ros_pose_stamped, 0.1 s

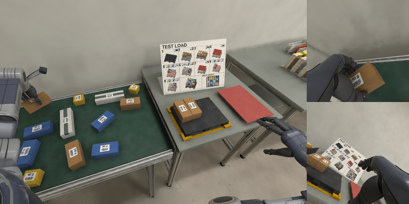R 431 -357 172, 64 30 -71, 64 30 71, 96, tips 15 -12 123, 21 106 124, 4 106 125, -13 107 122, -28 104 102. L 554 670 112, 0 0 -100, -53 -85 -1, 50, tips 15 -14 125, 21 -79 125, 4 -79 125, -13 -79 121, -28 -77 109. Base. Camera 113 12 642, 68 8 -73, 12 -99 0
right_pose: {position: {x: 0.4308, y: -0.3570, z: 0.1720}, orientation: {x: 0.495, y: 0.781, z: 0.322, w: 0.206}}
right_gripper: {position: 0.0960}
right_thumb: {thumb_x: 0.0150, thumb_y: -0.0120, thumb_z: 0.1231}
right_index: {index_x: 0.0211, index_y: 0.1057, index_z: 0.1242}
right_middle: {middle_x: 0.0040, middle_y: 0.1062, middle_z: 0.1253}
right_ring: {ring_x: -0.0125, ring_y: 0.1067, ring_z: 0.1216}
right_little: {little_x: -0.0281, little_y: 0.1044, little_z: 0.1022}
left_pose: {position: {x: 0.5535, y: 0.6702, z: 0.1123}, orientation: {x: -0.961, y: 0.278, z: -0.001, w: 0.003}}
left_gripper: {position: 0.0497}
left_thumb: {thumb_x: 0.0155, thumb_y: -0.0144, thumb_z: 0.1247}
left_index: {index_x: 0.0211, index_y: -0.0792, index_z: 0.1254}
left_middle: {middle_x: 0.0043, middle_y: -0.0790, middle_z: 0.1252}
left_ring: {ring_x: -0.0128, ring_y: -0.0790, ring_z: 0.1214}
left_little: {little_x: -0.0278, little_y: -0.0771, little_z: 0.1090}
base: {forward: 0.0000, left: 0.0000, turn_left: 0.000}

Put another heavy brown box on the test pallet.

right_pose: {position: {x: 0.4309, y: -0.3573, z: 0.1718}, orientation: {x: 0.495, y: 0.780, z: 0.323, w: 0.205}}
right_thumb: {thumb_x: 0.0149, thumb_y: -0.0119, thumb_z: 0.1231}
right_index: {index_x: 0.0211, index_y: 0.1056, index_z: 0.1242}
right_middle: {middle_x: 0.0039, middle_y: 0.1062, middle_z: 0.1253}
right_ring: {ring_x: -0.0126, ring_y: 0.1067, ring_z: 0.1216}
left_pose: {position: {x: 0.5585, y: 0.6220, z: 0.1237}, orientation: {x: -0.955, y: 0.297, z: -0.001, w: 0.002}}
left_gripper: {position: 0.0345}
left_thumb: {thumb_x: 0.0145, thumb_y: -0.0284, thumb_z: 0.1224}
left_index: {index_x: 0.0211, index_y: -0.0730, index_z: 0.1241}
left_middle: {middle_x: 0.0045, middle_y: -0.0743, middle_z: 0.1243}
left_ring: {ring_x: -0.0126, ring_y: -0.0769, ring_z: 0.1208}
left_little: {little_x: -0.0278, little_y: -0.0769, little_z: 0.1090}
